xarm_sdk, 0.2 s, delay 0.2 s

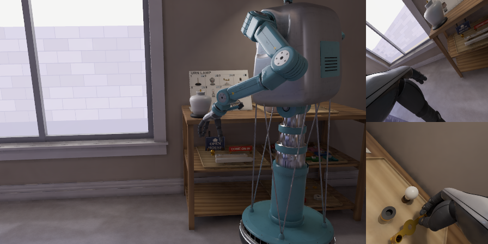R 370 -659 826, 0 0 -100, 85 -52 0, 3, tips 16 37 125, 24 55 125, 6 54 126. L 180 374 748, 0 0 -100, -100 0 0, 96, tips 15 12 123, 21 -106 124, 4 -106 125. Base. Camera -693 1260 1097, 75 -62 -22, -64 -77 -2
right.set_servo_cartesian([369.7, -658.9, 825.9, -179.8, -0.1, 58.5])
right.set_gripper_position(23)
right.move_thumb(15.6, 36.8, 124.6)
right.move_index(24.0, 54.8, 125.3)
right.move_middle(6.4, 54.0, 125.9)
left.set_servo_cartesian([179.6, 373.6, 747.7, 180.0, 0.0, -90.0])
left.set_gripper_position(850)
left.move_thumb(15.1, 12.0, 123.1)
left.move_index(21.2, -105.7, 124.2)
left.move_middle(4.1, -106.2, 125.3)
base.move(0.0, 0.0, 0.0)

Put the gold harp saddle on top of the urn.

right.set_servo_cartesian([397.0, -581.0, 898.9, -179.9, 0.0, 62.3])
right.set_gripper_position(0)
right.move_thumb(14.5, 46.7, 121.7)
right.move_index(23.0, 51.0, 124.0)
right.move_middle(6.1, 49.1, 123.6)
left.set_servo_cartesian([179.5, 373.8, 747.6, 180.0, 0.0, -90.0])
base.move(-0.1, 0.0, 0.0)
